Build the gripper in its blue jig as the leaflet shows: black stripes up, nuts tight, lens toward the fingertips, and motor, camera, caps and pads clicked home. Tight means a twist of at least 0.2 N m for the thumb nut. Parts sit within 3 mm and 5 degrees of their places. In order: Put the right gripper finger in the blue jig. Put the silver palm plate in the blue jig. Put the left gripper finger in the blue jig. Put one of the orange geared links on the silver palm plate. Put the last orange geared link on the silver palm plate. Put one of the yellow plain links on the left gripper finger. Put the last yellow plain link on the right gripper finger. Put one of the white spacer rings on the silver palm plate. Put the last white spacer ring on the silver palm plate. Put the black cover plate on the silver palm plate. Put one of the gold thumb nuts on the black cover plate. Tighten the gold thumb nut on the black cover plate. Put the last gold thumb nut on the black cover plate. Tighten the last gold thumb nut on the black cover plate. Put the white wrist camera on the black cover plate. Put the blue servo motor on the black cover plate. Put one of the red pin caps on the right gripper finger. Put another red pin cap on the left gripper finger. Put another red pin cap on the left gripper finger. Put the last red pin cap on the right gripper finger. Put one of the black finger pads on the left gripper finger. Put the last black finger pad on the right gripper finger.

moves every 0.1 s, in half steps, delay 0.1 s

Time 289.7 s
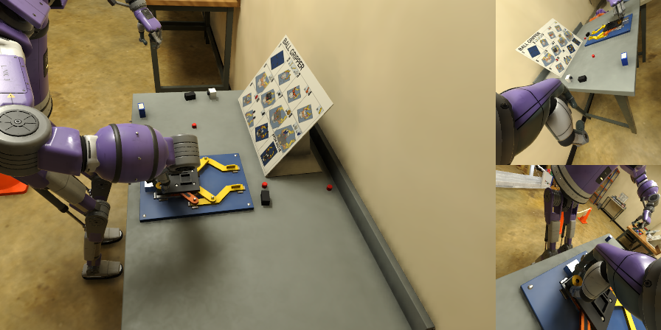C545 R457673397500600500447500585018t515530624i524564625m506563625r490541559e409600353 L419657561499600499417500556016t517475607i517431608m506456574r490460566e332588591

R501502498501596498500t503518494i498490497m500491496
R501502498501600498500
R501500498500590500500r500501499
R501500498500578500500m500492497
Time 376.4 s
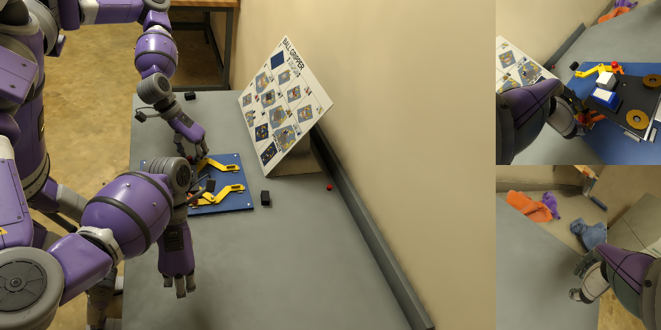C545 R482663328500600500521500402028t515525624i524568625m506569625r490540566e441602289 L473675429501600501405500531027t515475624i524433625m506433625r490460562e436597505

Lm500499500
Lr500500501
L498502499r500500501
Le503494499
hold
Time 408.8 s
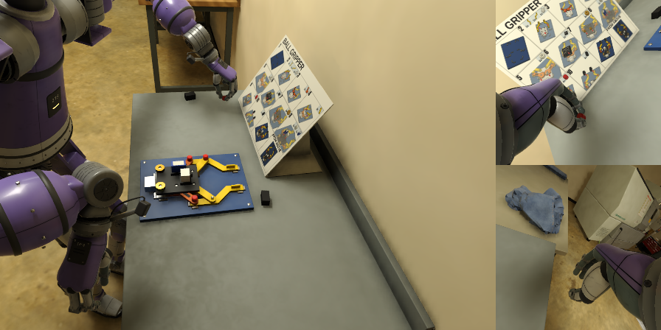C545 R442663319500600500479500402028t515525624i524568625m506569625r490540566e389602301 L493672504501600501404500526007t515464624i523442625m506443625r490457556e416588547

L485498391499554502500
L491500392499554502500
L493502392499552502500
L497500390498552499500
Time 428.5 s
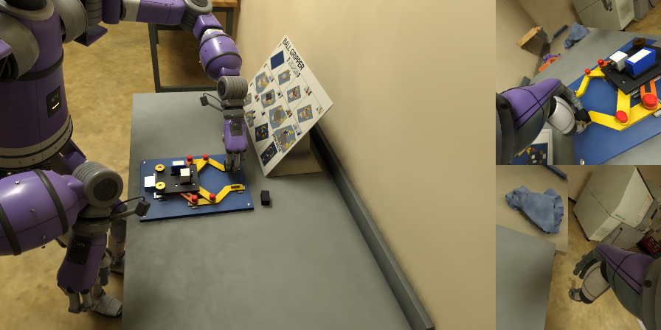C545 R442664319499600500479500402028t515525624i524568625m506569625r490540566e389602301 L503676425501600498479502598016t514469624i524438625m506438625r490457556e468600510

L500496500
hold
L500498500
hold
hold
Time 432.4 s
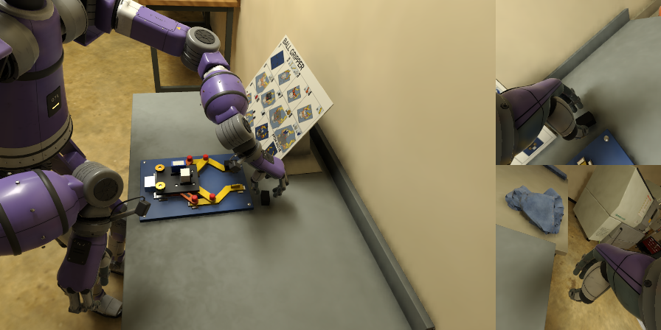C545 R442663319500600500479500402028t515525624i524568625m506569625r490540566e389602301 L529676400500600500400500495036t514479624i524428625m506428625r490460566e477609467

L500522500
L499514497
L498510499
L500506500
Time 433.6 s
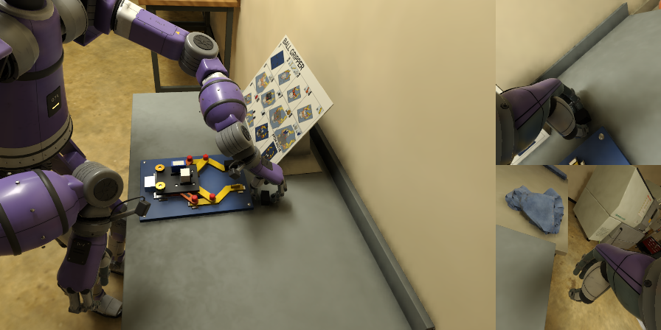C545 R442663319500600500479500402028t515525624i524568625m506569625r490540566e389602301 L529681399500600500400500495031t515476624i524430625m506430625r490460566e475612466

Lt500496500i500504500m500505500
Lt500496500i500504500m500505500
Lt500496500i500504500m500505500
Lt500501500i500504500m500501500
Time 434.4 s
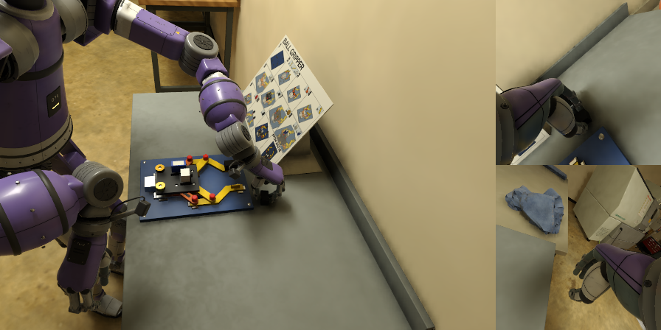C545 R442663319500600500479500402028t515525624i524568625m506569625r490540566e389602301 L529681399500600500400500495019t515472624i524438625m506438625r490460566e475612466

Lr500500497
Li498513495m499515493r500500497
hold
Lr500500497
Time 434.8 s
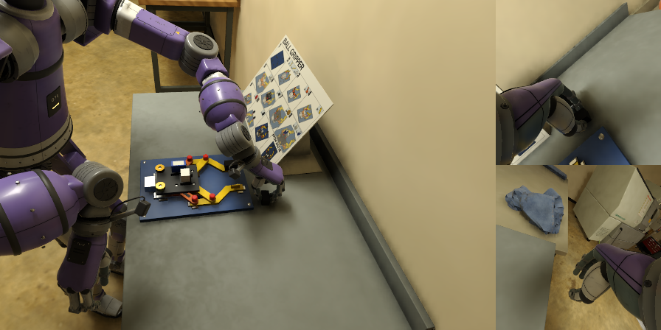C545 R442663319500600500479500402028t515525624i524568625m506569625r490540566e389602301 L529681399500600500400500495016t515469624i523438625m506438625r490460561e475612466

hold
Lr500499497
L500498500
L500494500
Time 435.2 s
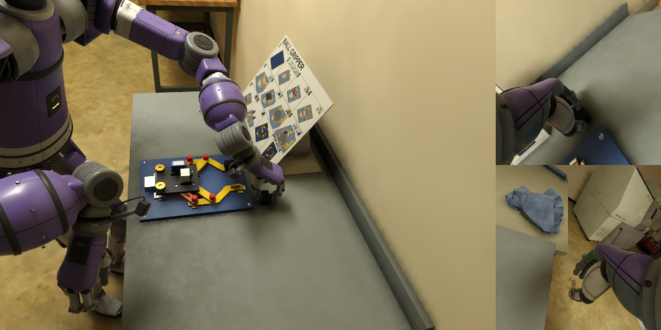C545 R442663319500600500479500402028t515525624i524568625m506569625r490540566e389602301 L529681399500600500400500495016t515469624i523438625m506438625r490459558e475612466

L502486501r500499498
L502480501
L499476502
L497476501
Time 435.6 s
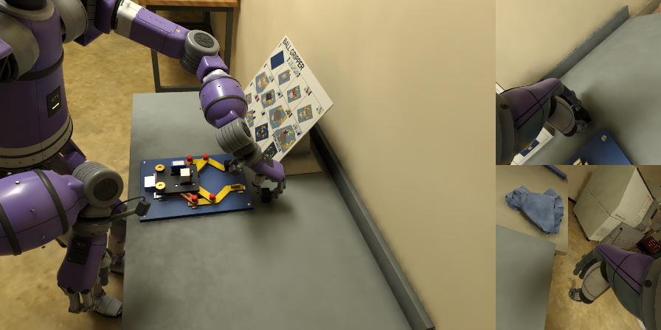C545 R442663319500600500479500402028t515525624i524568625m506569625r490540566e389602301 L529677400501600500400501495016t515469624i523438625m506438625r490458556e476610467

L499484502
hold
hold
hold
L493492500500512500500e505488513
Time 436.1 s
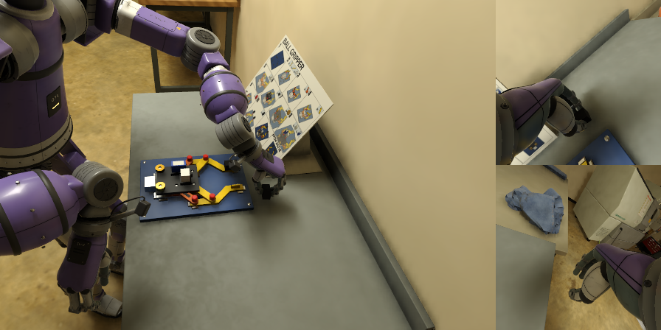C545 R442663319500600500479500402028t515525624i524568625m506569625r490540566e389602301 L529675400500600500400500495016t515469624i523438625m506438625r490458556e476610468

L485486504500526500500
L479488510500540500500
L472492510500554500500
L464492510500566500500e499482567
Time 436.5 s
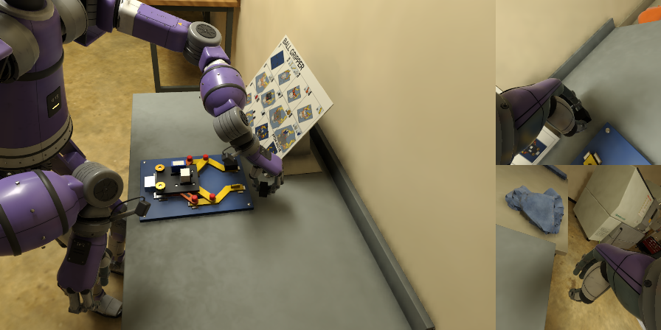C545 R442663319500600500479500402028t515525624i524568625m506569625r490540566e389602301 L526673401501600500401501513016t515469624i523438625m506438625r490458556e477607474

L461492512500574500500e499476567
L461492512499576502500t501474490r499499500e496474560
L462492510497574501500e495472547
L462492510497574501500
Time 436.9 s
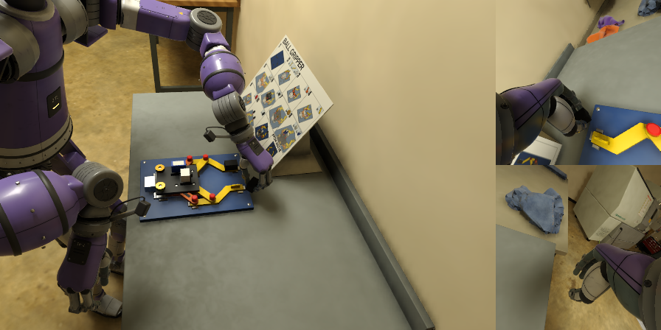C545 R442663319500600500479500402028t515525624i524568625m506569625r490540566e389602301 L517671403501600500426501567016t515469624i523438625m506438625r490457556e476601490

L460496509499574502500
L467498506499564502500
L472502505497554501500
L482510505499536502500
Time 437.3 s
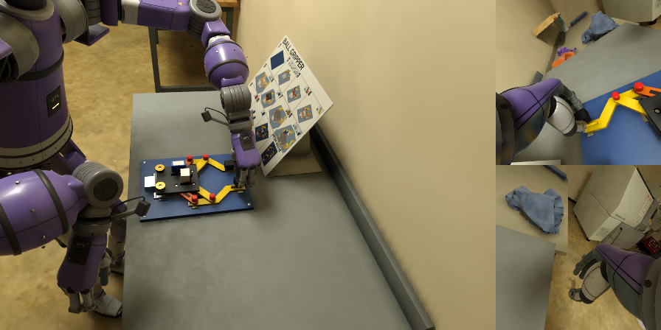C545 R442663319500600500479500402028t515525624i524568625m506569625r490540566e389602301 L510670405501600498464502593016t515469624i523438625m506438625r489457556e476597493

L491514503499520502500
hold
hold
hold
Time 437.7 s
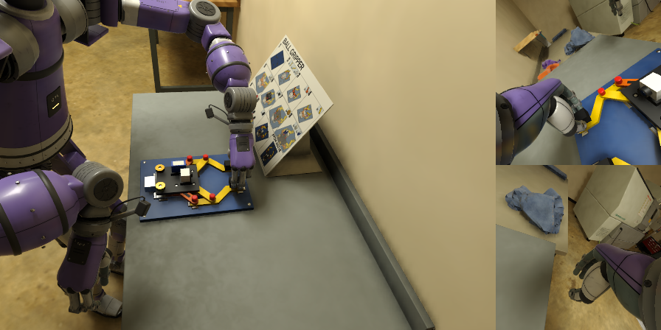C545 R442663319500600500479500402028t515525624i524568625m506569625r490540566e389602301 L507672405500600497482503598016t515469624i523438625m506438625r489457556e475600494

L500500500
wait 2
L497504501501500498500
L497506501503498495500
L499506502
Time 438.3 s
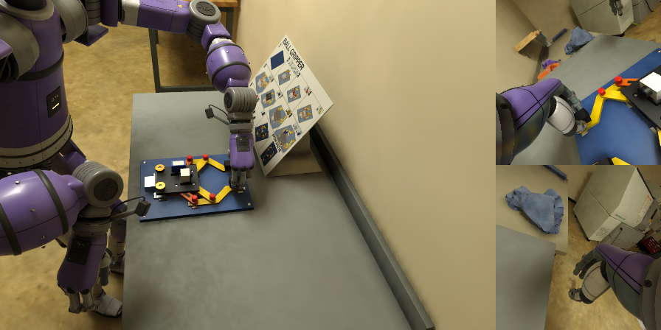C545 R442663319500600500479500402028t515525624i524568625m506569625r490540566e389602301 L507673405501600498482502598016t515469624i523438625m506438625r489457556e476600494

L499506502
L501506503
L502506501
L502508501
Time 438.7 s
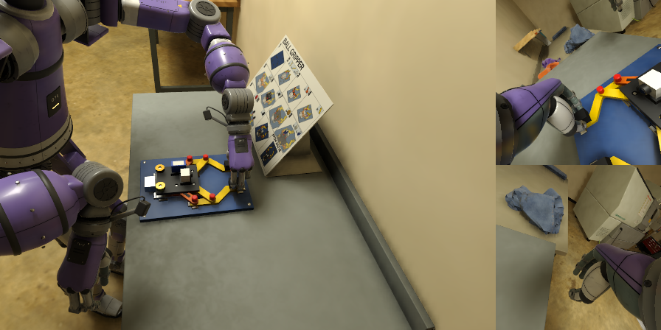C545 R442663319500600500479500402028t515525624i524568625m506569625r490540566e389602301 L507674406502600499481502598016t515469624i523438625m506438625r489457556e475600494

L503504499
hold
L500500500
hold
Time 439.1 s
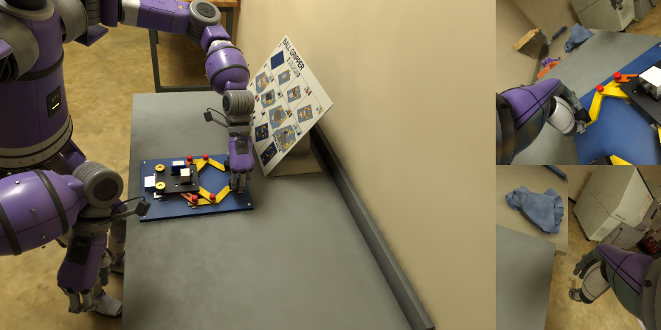C545 R442663319500600500479500402028t515525624i524568625m506569625r490540566e389602301 L507675406502600499481502598016t515469624i523438625m506438625r489457556e475601493

hold
hold
L500506500
L500510500e502500497
L500512500e502500497
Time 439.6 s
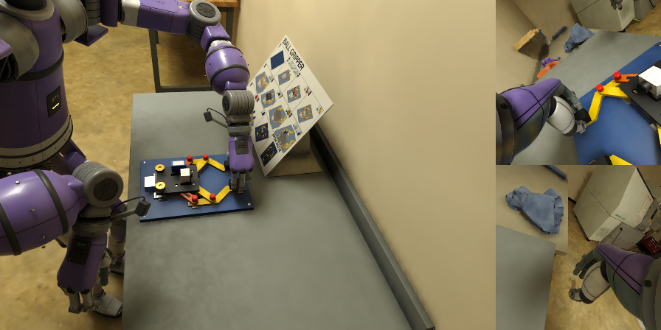C545 R442663319500600500479500402028t515525624i524568625m506569625r490540566e389602301 L507675406502600499481502598016t515469624i523438625m506438625r489457556e475601493

L500512500
L500516500
L501516503
L501516503
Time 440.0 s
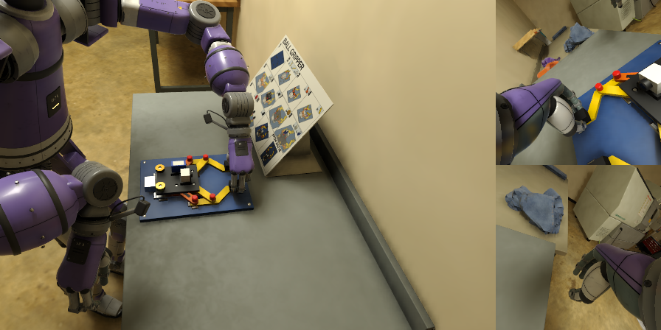C545 R442663319500600500479500402028t515525624i524568625m506569625r490540566e389602301 L507677406502600498481502598016t515470624i523438625m506439625r489457556e476601493

hold
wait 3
L499508502
L498500503
L498496503
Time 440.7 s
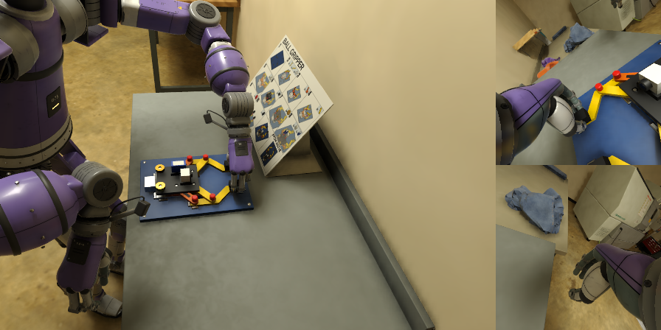C545 R442664319499600500479500402028t515525624i524568625m506569625r490540566e389602301 L507676406502600498481502598016t514469624i523438625m506438625r489457556e476601493

L499494502
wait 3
Lt503473490i499512496
hold
hold
L499504502t501486496i500506498m500508497
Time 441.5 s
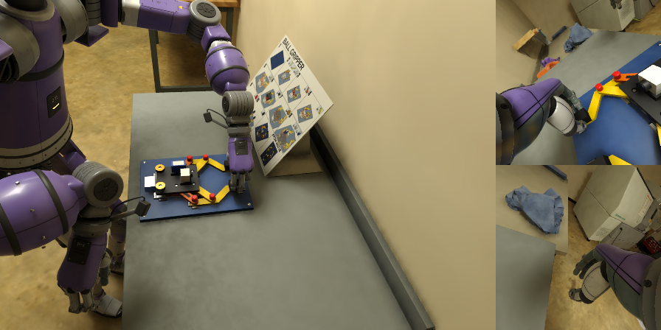C545 R442663319500600500479500402028t515525624i524568625m506569625r490540566e389602301 L507676406502600499481502598016t515469624i523438625m506438625r489457556e476600493

L500508500t499500500i499500500m500501500
Lt500501500i499499500m500499500
L500502500t500501500i499498500m500498500
Lt500501500i500498500m500498500
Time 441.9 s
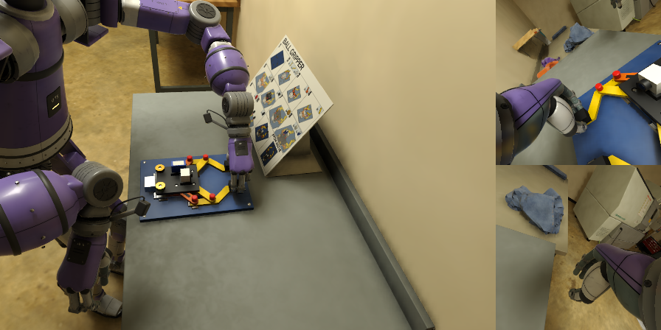C545 R442663319500600500479500402028t515525624i524568625m506569625r490540566e389602301 L507676406502600499481502598020t515471624i523436625m506436625r489457556e476601493

Lt500502500i500497500m500498500
L498500499t500508500i500492500m500492500r500501504
Li501494500r500501505
Lt500505500i501496500r501501505
Li501499500r501501505
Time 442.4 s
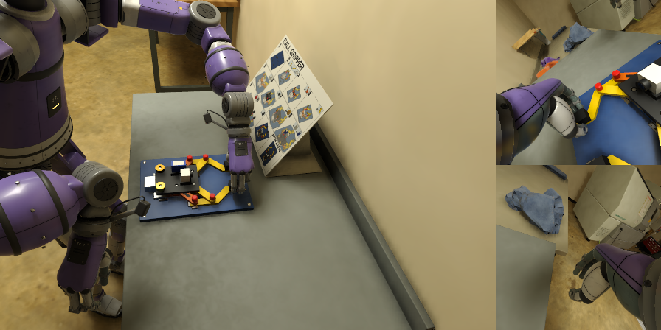C545 R442663319500600500479500402028t515525624i524568625m506569625r490540566e389602301 L507677406502600499481502598033t515478624i523429625m506430625r489458559e476601493

L499496502i500499500r500501504
L498480503r500501504
L494464508
L483454529
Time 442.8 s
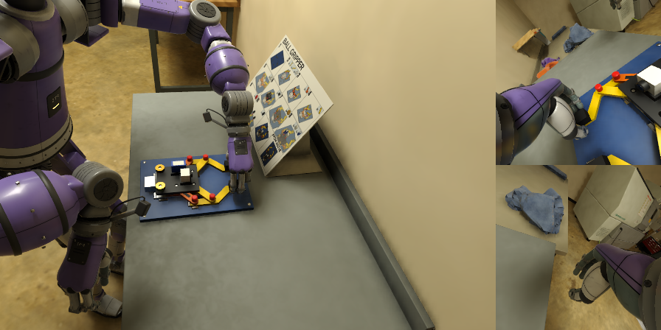C545 R442663319500600500479500402028t515525624i524568625m506569625r490540566e389602301 L507673406502600499481502598036t515479624i523428625m506428626r490459565e475599495

L470446552e482460563
L458444573e470456581
L450442585501500503500
L450442585
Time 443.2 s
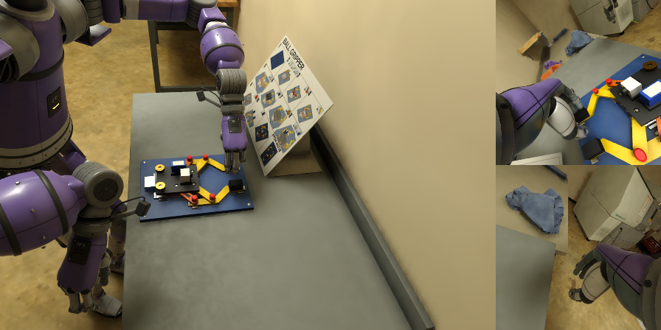C545 R442663319500600500479500402028t515525624i524568625m506569625r490540566e389602301 L499662419503600498481502598036t515479624i523428625m506428626r490459566e469590512

L453444584502500504500
L460450574
L467458563
L476478546
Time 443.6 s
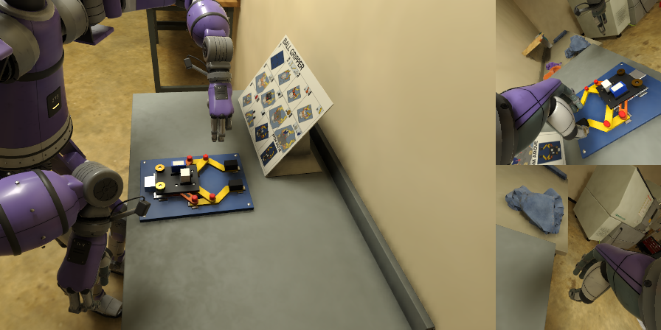C545 R442663319500600500479500402028t515525624i524568625m506569625r490540566e389602301 L490651434501600499480501598036t515479624i523428625m506428626r490459566e459587525

L485498529
L494506513
hold
L500500500
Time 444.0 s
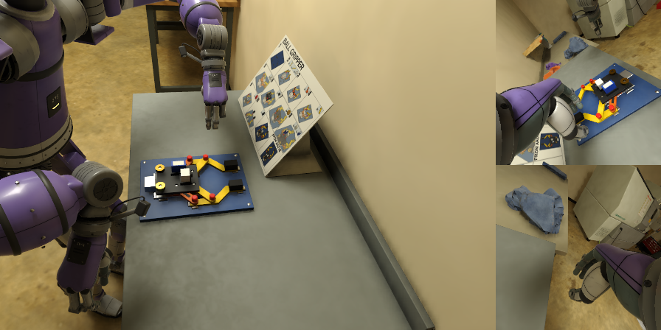C545 R442663319500600500479500402028t515525624i524568625m506569625r490540566e389602301 L487649441501600499481501598036t515479624i523428625m506428626r490459566e452586531

hold
hold
hold
hold
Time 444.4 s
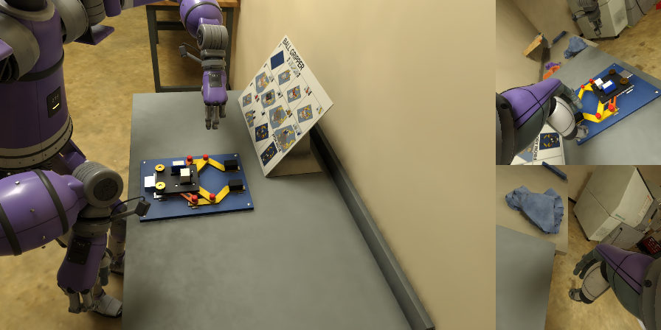C545 R442663319500600500479500402028t515525624i524568625m506569625r490540566e389602301 L486649441501600499481501598036t515479624i523428625m506428626r490459566e452586531

hold
hold
hold
hold
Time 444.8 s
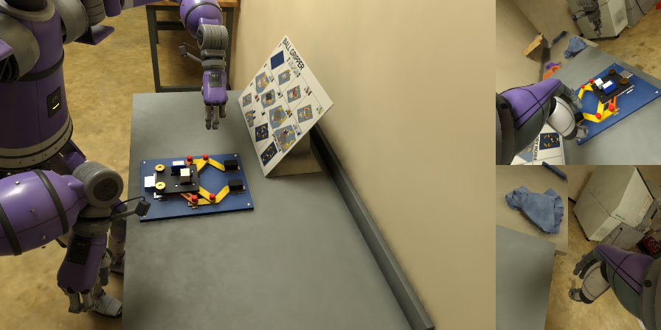C545 R442663319500600500479500402028t515525624i524568625m506569625r490540566e389602301 L486649441501600499481501598036t515479624i523428625m506428626r490459566e452586531

done
